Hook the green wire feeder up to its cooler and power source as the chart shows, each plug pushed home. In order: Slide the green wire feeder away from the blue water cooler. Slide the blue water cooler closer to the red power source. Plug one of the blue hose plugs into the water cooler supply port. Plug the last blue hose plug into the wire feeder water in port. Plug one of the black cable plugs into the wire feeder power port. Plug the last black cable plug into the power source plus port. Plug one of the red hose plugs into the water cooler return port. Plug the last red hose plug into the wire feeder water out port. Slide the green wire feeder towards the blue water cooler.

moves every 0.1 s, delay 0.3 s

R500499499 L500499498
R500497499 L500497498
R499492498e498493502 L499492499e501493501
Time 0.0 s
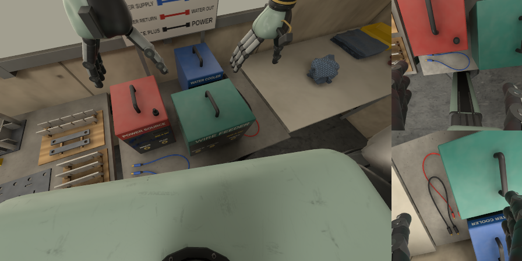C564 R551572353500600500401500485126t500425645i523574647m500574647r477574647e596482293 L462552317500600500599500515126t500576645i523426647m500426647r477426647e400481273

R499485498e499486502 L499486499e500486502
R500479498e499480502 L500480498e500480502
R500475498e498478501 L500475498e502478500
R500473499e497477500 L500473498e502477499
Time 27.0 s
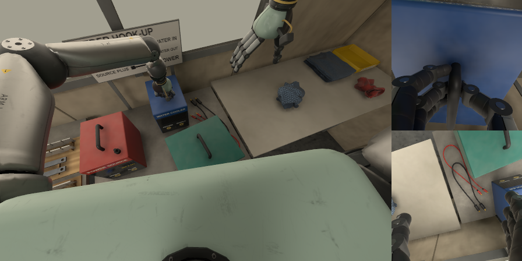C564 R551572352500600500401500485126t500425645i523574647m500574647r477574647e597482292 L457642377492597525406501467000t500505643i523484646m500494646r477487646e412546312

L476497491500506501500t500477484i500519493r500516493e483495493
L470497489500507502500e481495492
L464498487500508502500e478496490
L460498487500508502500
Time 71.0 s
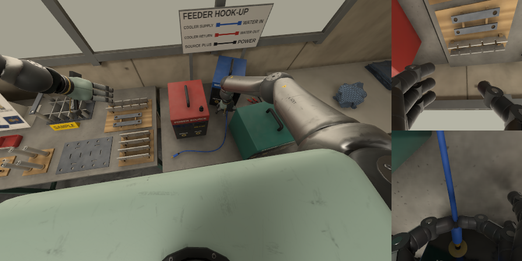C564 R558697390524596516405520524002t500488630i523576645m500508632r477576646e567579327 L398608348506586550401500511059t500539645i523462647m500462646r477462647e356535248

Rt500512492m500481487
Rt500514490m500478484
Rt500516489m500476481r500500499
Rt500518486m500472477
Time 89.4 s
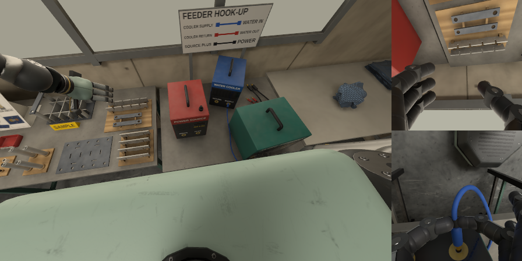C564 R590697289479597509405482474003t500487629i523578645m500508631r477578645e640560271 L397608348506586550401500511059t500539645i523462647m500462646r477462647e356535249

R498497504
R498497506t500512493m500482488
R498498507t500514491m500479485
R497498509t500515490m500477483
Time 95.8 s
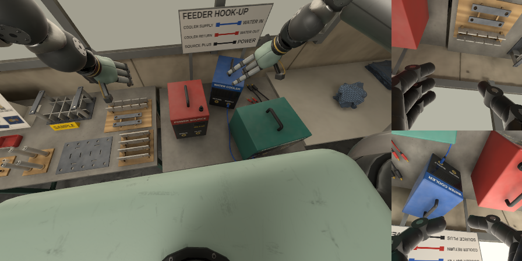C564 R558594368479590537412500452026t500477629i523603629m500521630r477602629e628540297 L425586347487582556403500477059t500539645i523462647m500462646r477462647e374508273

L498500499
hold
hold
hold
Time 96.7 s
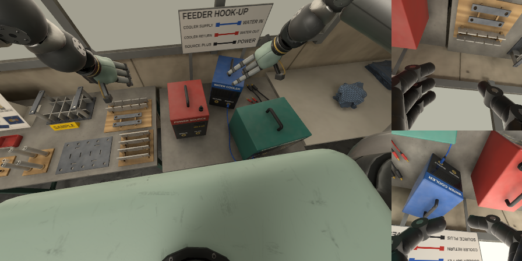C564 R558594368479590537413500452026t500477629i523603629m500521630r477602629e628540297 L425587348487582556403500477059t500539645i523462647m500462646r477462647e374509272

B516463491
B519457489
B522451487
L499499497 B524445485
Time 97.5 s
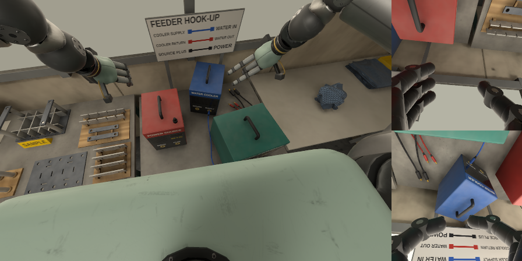C564 R558594369479590537412500452026t500477629i523603629m500521630r477602629e626540297 L425587348487582556403500477059t500539645i523462647m500462646r477462647e371509270

B528435483
B527436484
B526439484
B525442485
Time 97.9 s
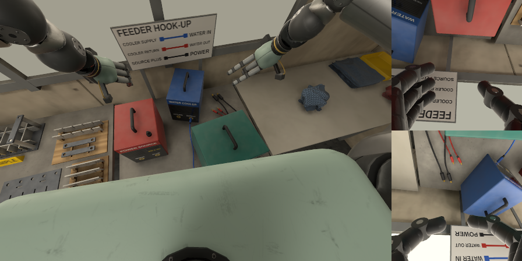C564 R558594368479590537412500452026t500477629i523603629m500521630r477602629e625540296 L425587348487582556403500477059t500539645i523462647m500462646r477462647e370509269

B524445485
B522450487
B519456488
B516464491
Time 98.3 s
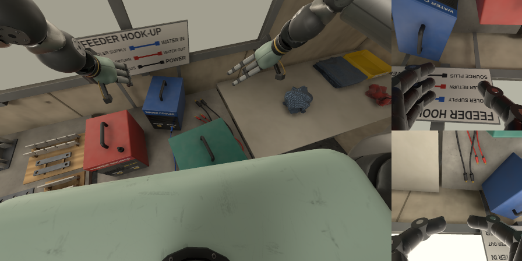C564 R557594368479590537413499452026t500477629i523603629m500521630r477602629e625540296 L425586347487582556403500477059t500539645i523462647m500462646r477462647e370508270

B514470492
B510479494
B506486496
B502494499
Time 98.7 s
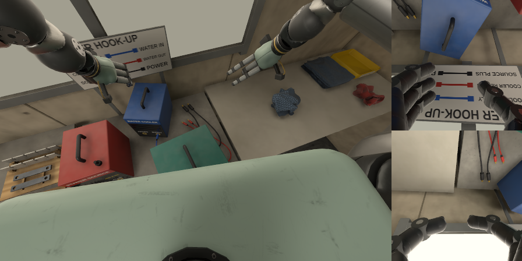C564 R557594368479590537413499452026t500477629i523603629m500521630r477602629e625540296 L424587347486582556403499477059t500539645i523462647m500462646r477462647e371509270

hold
hold
hold
R501500500
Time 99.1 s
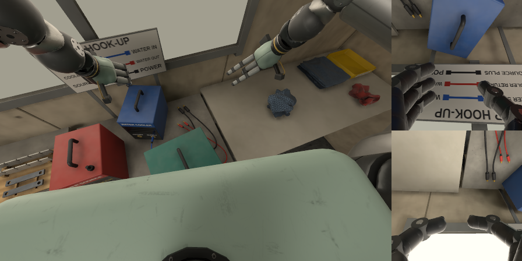C564 R557594368479590537413499451026t500477629i523603629m500521630r477602629e627540297 L424587347487582556403500477059t500539645i523462647m500462646r477462647e372509271

hold
hold
hold
hold
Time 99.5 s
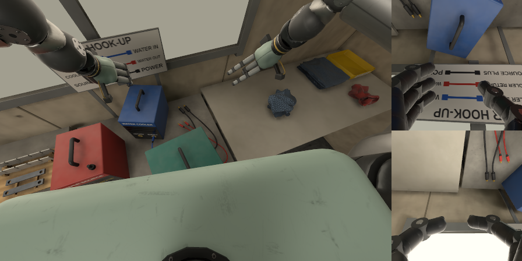C564 R558594369479590537412500452026t500477629i523603629m500521630r477602629e629540297 L425587348487582556403500477059t500539645i523462647m500462646r477462647e374509273

hold
hold
R500502499e499503502 L500503499e501504501
R500508499e499509502 L500508499e501510502
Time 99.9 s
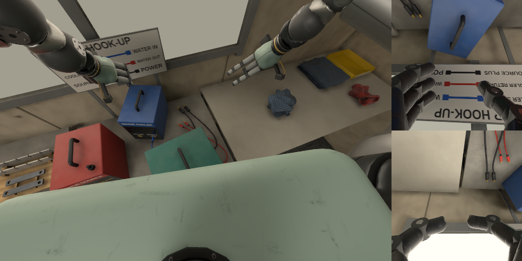C564 R557594368479590537413500452026t500477629i523603629m500521630r477602629e628540297 L425587347487582556403500477059t500539645i523462647m500462646r477462647e374509272

R500515499e499516502 L500514499e500516501
R499520499e499520502 L500520499e500520502
R499525498e499522501 L499526498e500523503
R499523498e499521501 L499524498e500522503
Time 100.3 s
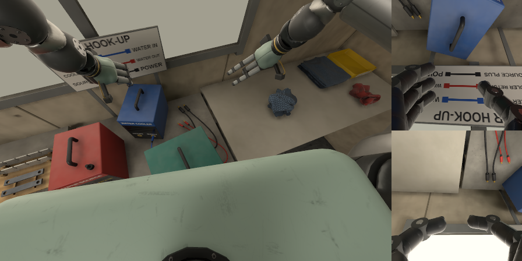C564 R558594368479590537412500452026t500477629i523603629m500521630r477602629e628539297 L425587348487582556403500477059t500539645i523462647m500462646r477462647e374508273

R500519498e499520501 L500519498e500520501
R500516499e499519501 L500516499e501519501
R500519498e499520502 L500518498e501521501
R500519499e499521502 L500519499e500521501
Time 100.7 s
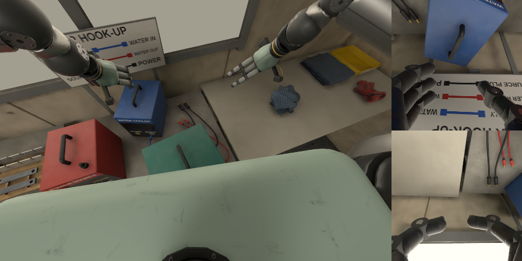C564 R557596368479590537413500452026t500477629i523603629m500521630r477602629e628540297 L425589347487582556403500477059t500539645i523462647m500462646r477462647e374509273

R500519499e499520502 L500519499e500521501
R500519499e499520502 L499519499e500521501
R499518498e499520502 L499519498e500520501
R499517498e499518502 L500518498e501519501
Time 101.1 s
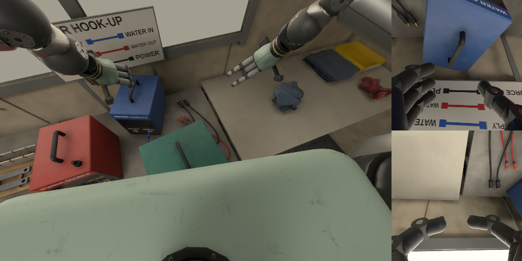C564 R558596369479590537412500452026t500477629i523603629m500521630r477602629e628540297 L425588348487582556403500477059t500539645i523462647m500462646r477462647e373508273

R500519498e499519502 L500519499e501520501
R500520499e499521502 L500520499e501521501
R500516499e498520502 L500516499e500520500
R500510499e498516503 L500511498e501516499
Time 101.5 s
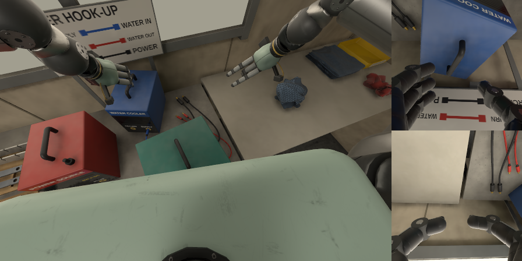C564 R557596368479590537412500452026t500477629i523603629m500521630r477602629e628540297 L425588348487582556403500477059t500539645i523462647m500462646r477462647e374508273

R499503499
hold
L499499499
hold
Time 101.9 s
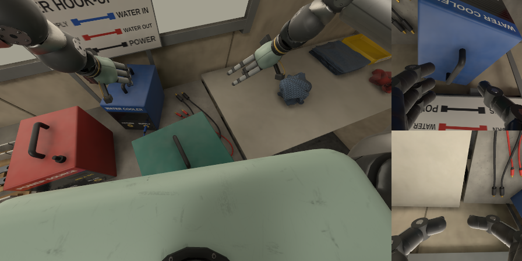C564 R558594368479590537412500452026t500477629i523603629m500521630r477602629e628539297 L425587347487582556403500477059t500539645i523462647m500462646r477462647e374508272

hold
R490507502499499500500e494496508
R480515506e488492515
R471522509499498499500e481494523
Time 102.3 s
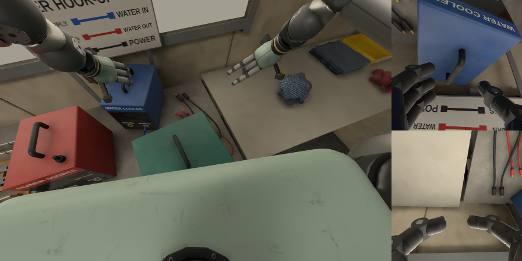C564 R557594369479590537412500452026t500477629i523603629m500521630r477602629e628540298 L425587348487582556403500477059t500539645i523462647m500462646r477462647e374509273

R465527511498498499500e475501529
R463530512497498499500e470507532
R461533513498497499500e467510532
R460533513498497499500e466512530
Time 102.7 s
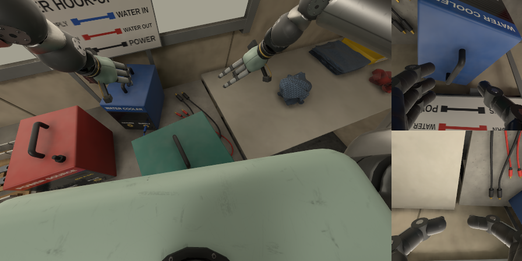C564 R548602372479591535414499449026t500477629i523603629m500521630r477602629e624538303 L425587348487582556403500477059t500539645i523462647m500462646r477462647e374509273

R460532512498498499500e462512529
R460532512498498499500e460514527
R461532513498497499500
R462534512498497499500
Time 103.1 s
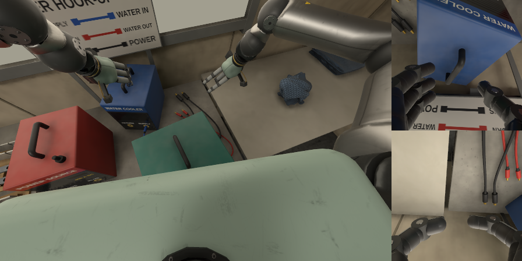C564 R529618379479593529416498446026t500477629i523603629m500521630r477602629e606543320 L425587348487582556403500477059t500539645i523462647m500462646r477462647e374509272

R463535512498497499500
R464535512498497499500
R465535511
R465534511499498500500
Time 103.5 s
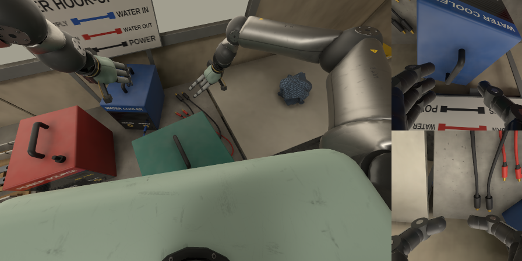C564 R514631384480595525418498443026t500477629i523603629m500521630r477602629e593548327 L425587347487582556403500477059t500539645i523462647m500462646r477462647e374509272

R466533511498497499500
R470530510498497499500
R476527508499498499500
R485521506500499500500
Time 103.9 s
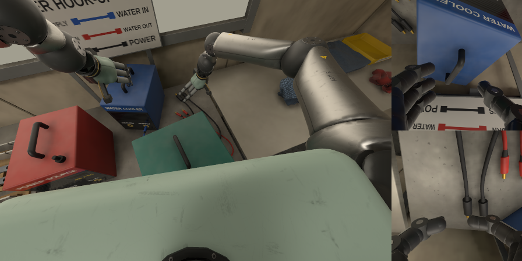C564 R499647389480596521420497440026t500477629i523603629m500521630r477602629e573556332 L425587347487582556403500477059t500539645i523462647m500462646r477462647e374509272

R492516503500499500500
R498508501
hold
hold
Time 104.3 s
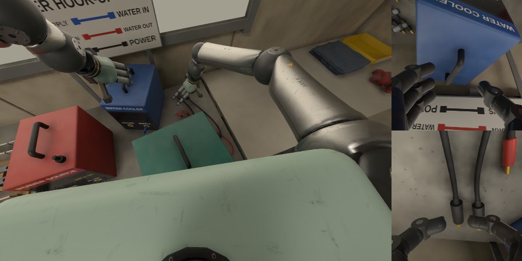C564 R490658393481596518422496438026t500477629i523603629m500521630r477602629e556562333 L425587347487582556403500477059t500539645i523462647m500462646r477462647e374508272

hold
hold
hold
hold
R502499498
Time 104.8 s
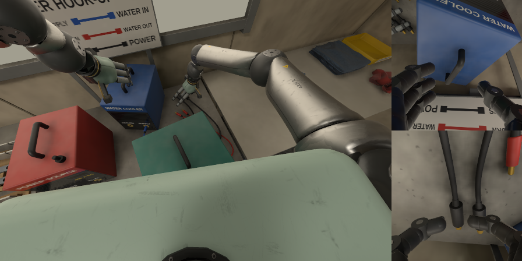C564 R489660393481596519422497438026t500477629i523603629m500521630r477602629e554564333 L425587347487582556403500477059t500539645i523462647m500462646r477462647e374509272

hold
hold
hold
R502507500
R502514502500499500500
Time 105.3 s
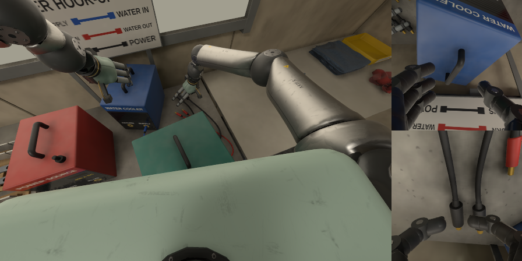C564 R489660393481596519422497438026t500477629i523603629m500521630r477602629e554564333 L425587347487582556403500477059t500539645i523462647m500462646r477462647e374509272

R501518502
R501518502
R502515500
R502510499
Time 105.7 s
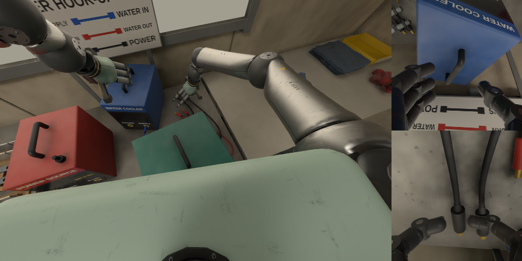C564 R489664394481596518422496437026t500477629i523603629m500521630r477602629e552566332 L425587347487582556403500477059t500539645i523462647m500462646r477462647e374509272

R505507501
R508504505
R508504504
R506505502
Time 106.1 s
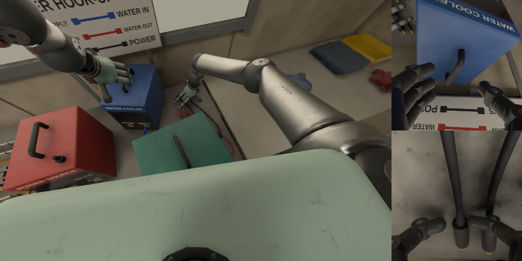C564 R490670395481596518422496437026t500477629i523603629m500521630r477602629e549569331 L425587347487582556403500477059t500539645i523462647m500462646r477462647e374509272

hold
Ri500501499
Rm500499500
Ri500501499
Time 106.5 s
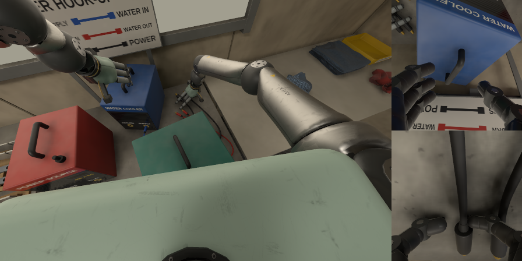C564 R492672397481596518422496437025t500478628i523603629m500521630r477602629e548571330 L425587347487582556403500477059t500539645i523462647m500462646r477462647e374509272

R501501498t500501501i500499500m500498500
R500501497t500504501m500495500
R498501495
Rm500495500
Rt500503501m500495500
Rt500503500m500495500
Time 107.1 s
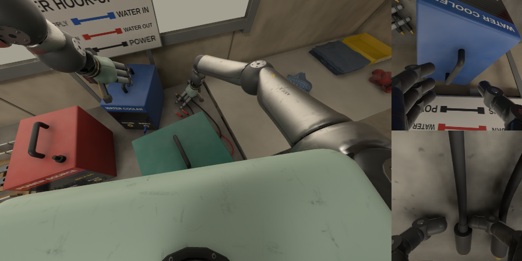C564 R492672397481596518422497437023t500479628i523602630m500520630r477602629e548571330 L425587348487582556403500477059t500539645i523462647m500462646r477462647e374509272

Rm500495500
Rt500503500m500495500
Rt500503501m500495500
R500498497t500504501m500500499
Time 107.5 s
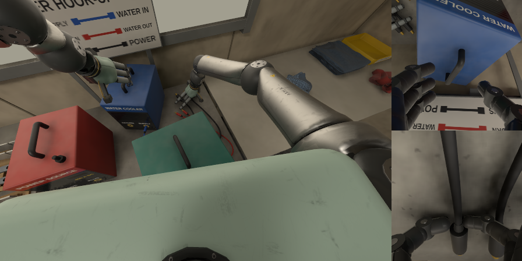C564 R491672396480596518422496437013t500483629i523600631m500514631r477602629e548571330 L425587347487582556403500477059t500539645i523462647m500462646r477462647e374509272

R501493497t500499500m500499499
R500488498t500507496i500501499m500487492r500498502
R500482499t500513491i500499501m500476484r500496504
R500478499500500500500t500512492i500496503m500479486r500494505
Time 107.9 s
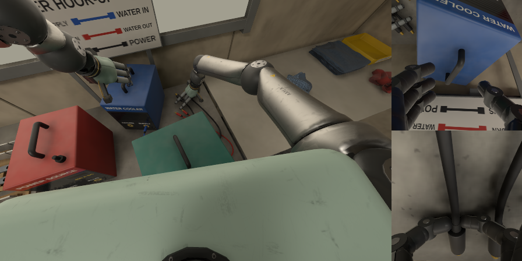C564 R491672396480596518422496437008t500485629i523599632m500511632r477602629e548571331 L425587347487582556403500477059t500539645i523462647m500462646r477462647e374509272

R501478498t500509494i500494505m500484490r500494505
R501487498t500511493i500494504m500481488r500494505
Rt500513492i500496503m500479486r500494505
R501499499t500515491m500476483r500493505
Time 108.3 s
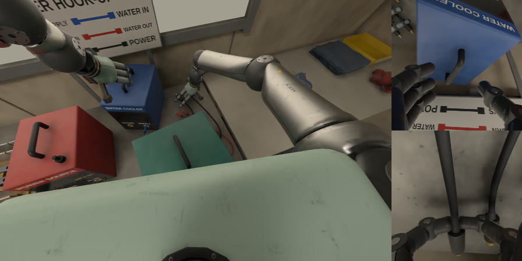C564 R491665396481596518422496437005t500486628i523596635m500509630r477600632e551567332 L425587347487582556403500477059t500539645i523462647m500462646r477462647e374509272

Rt500517489i500496502m500474480r500493505
Rt500518488i500499501m500472478r500496503 Lr500499500
Ri500499500r500496502 Lt500506502i500492501m500495502r500491501
Ri500497501r500498501 Lt500517503i500474501m500483503r500472500
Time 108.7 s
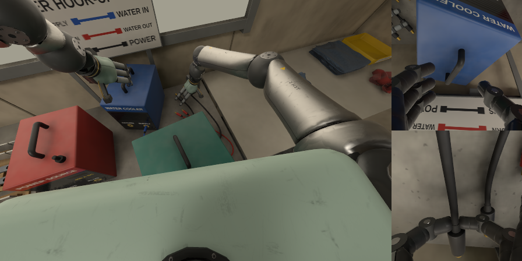C564 R491662396481596518422496437005t500486628i523590639m500509630r477593637e552565332 L425587347487582556403500477059t500539645i523462647m500462646r477462647e374509272

Ri500497501 Lt500527502i500456496m500472501r500447490
Ri500495503r500497501 Lt500530499i500451487m500470498r500452488
Ri500494503r500496502 Li500464485m500478497r500466486
Lt500512498i500476485r500482488
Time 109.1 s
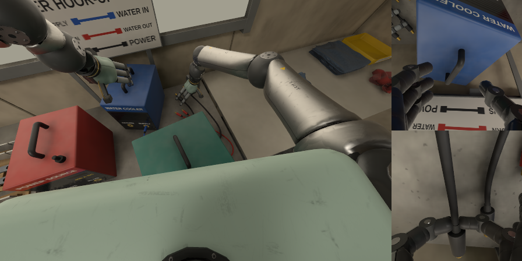C564 R491662396481596518422496437004t500487628i523587641m500509630r477587641e552565332 L425587347487582556403500477070t500544646i523454648m500457648r477454648e374509272

Ri500497501r500495502 Lt500507498i500486490m500496499r500489491
Ri500497501 Li500493494
R502497499 Li500497497r500496497
R509492499501500500500r500497501 Lt500502499
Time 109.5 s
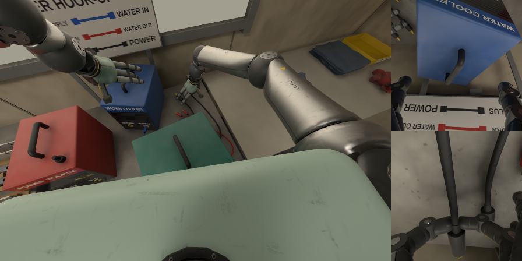C564 R491662396481596518422496437004t500487628i523581644m500509630r477583643e552565332 L425587347487582556403500477126t500571646i523405635m500427647r477405635e374509272

R519485499502501501500
R530478499502502501500
R537473499503503501500
R539472499503503501500e542482498
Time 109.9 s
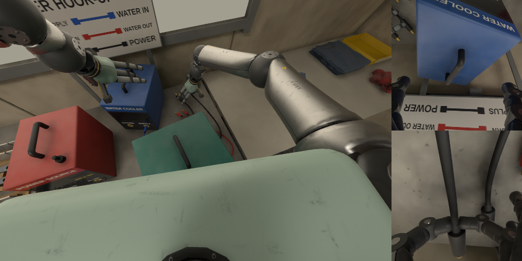C564 R492661396481596518422497437004t500487628i523578645m500509630r477579644e555565332 L425587347487582556403500477126t500575645i523398629m500426646r477397629e374509272

R540472499503502501500e541484495
R540473500503502501500e541488491
R540476500503503502500e538489490
R542477501503503502500
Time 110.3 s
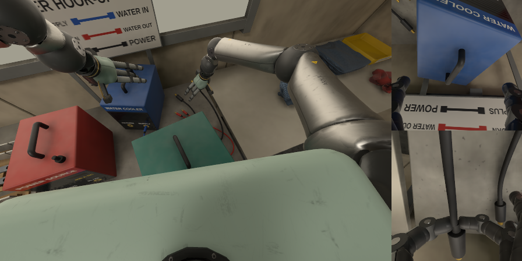C564 R506651396480595524420498440004t500487628i523578645m500509630r477578645e573559332 L425587347487582556403500477126t500575645i523398629m500426646r477398629e374509272

R543477501503503502500
R543479501504503502500
R545480502504503502500
R547481502504502502500
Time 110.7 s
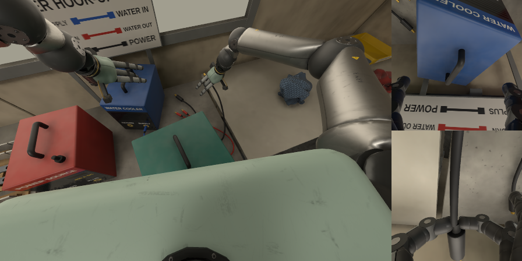C564 R524640396479593529418499443004t500487628i523578645m500509630r477578645e592553327 L425586347487582556403500477126t500575645i523398629m500426646r477398629e374508272

R547482501503502502500
R542484501503502502500
R533487502503502502500e519494484
R524491501502502501500
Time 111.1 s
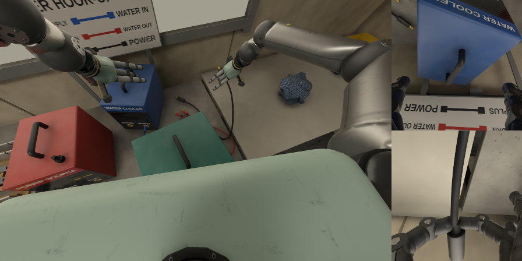C564 R543632398478591536415500447004t500487628i523578645m500509630r477578645e608550318 L425586347487582556403500477126t500575645i523398629m500426646r477398629e374508272

R516492501501501501500
R508495500501500500500
hold
hold
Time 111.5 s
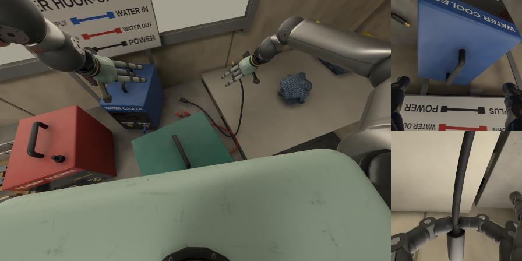C564 R558626399476588540413500450004t500487628i523578645m500509630r477578645e617548310 L425586348487582556403500477126t500575645i523398629m500426646r477398629e373508272

hold
hold
hold
R499499498
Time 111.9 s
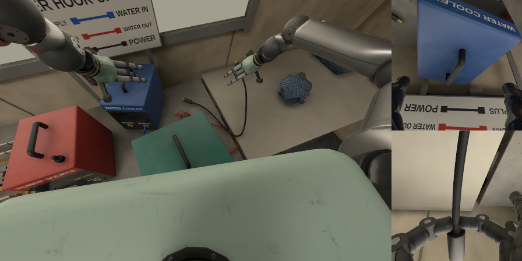C564 R560625399476588541413500450004t500487628i523578645m500509630r477578645e619548309 L425586348487582556403500477126t500575645i523398629m500426646r477398629e374508272

hold
hold
hold
L500491498e503490498
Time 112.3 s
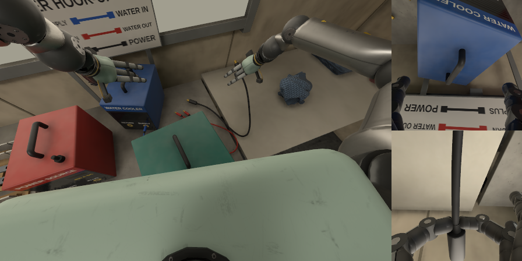C564 R560625399476588541413500450004t500487628i523578645m500509630r477578645e619548309 L425586348487582556403500477126t500575645i523398629m500426646r477398629e374508272

L500482498e506482493
L501476498e505484492
L500477498e503490494
L500490498
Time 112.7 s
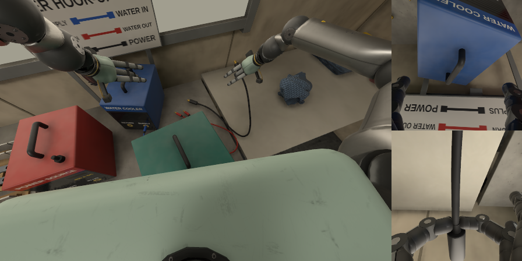C564 R560626399476588541413500450004t500487628i523578645m500509630r477578645e619548309 L425585347487582556403500477126t500575645i523398629m500426646r477398629e374507271

R499499499 L500504498
L499507499
hold
hold
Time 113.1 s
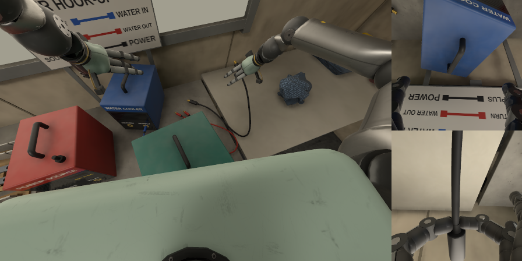C564 R560626399476588541413500450004t500487628i523578645m500509630r477578645e618548309 L425578347487582556403500477126t500575645i523398629m500426646r477398629e375502269

hold
hold
hold
hold
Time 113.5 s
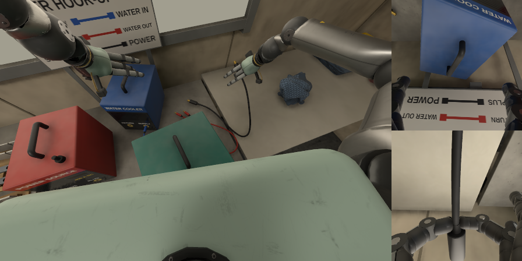C564 R560626399476588541413500450004t500487628i523578645m500509630r477578645e619548309 L425580347487582556403500477126t500575645i523398629m500426646r477398629e375503269

L500500501499499500500
L500500504498498500500
L500500508498498500500
L501500511497497500500
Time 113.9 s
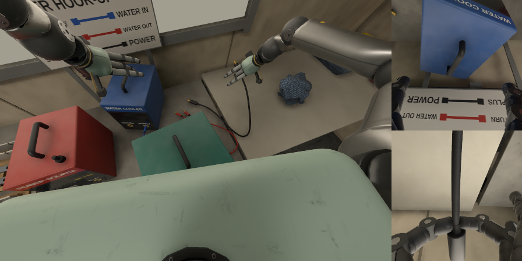C564 R560626399476588541413500450004t500487627i523578645m500509630r477578645e619548309 L425580347487582556403500477126t500575645i523398629m500426646r477398629e375503269

L502501514495495500500e519492518
L502501518494494501500e524490522
L504500521494493501500e527492524
L507500523494492500500e529494526
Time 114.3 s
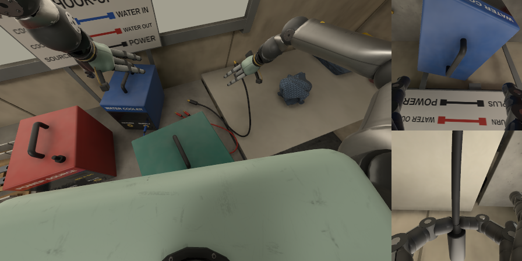C564 R560626399476588541413500450004t500487627i523578645m500509630r477578645e619548309 L425580352484584552404499473126t500575645i523398629m500426646r477398629e378502273

L509500524494492500500e533495527
L512501525494492500500e536497528
L515500526495492499500e539499528
L520499526495491499500e543501527
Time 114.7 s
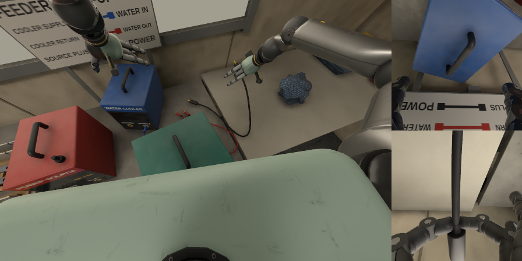C564 R560626399476588541413500450004t500487627i523578645m500509630r477578645e618548309 L428580362479589541407495463126t500575645i523398629m500426646r477398629e389498282

L524499525496491498500e546503526
L528499524497492498500e547506524
L530498523498493498500e547508521
L534498521498493497500e548510519
